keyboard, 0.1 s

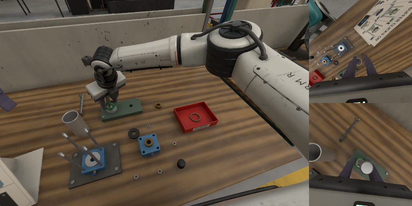R -204 424 383, -26 93 25, 69 0 73, 48. L -360 220 198, 0 100 0, -98 0 18, 30. Base. Camera 495, 0 74 67, 100 0 0

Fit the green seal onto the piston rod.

R> x23
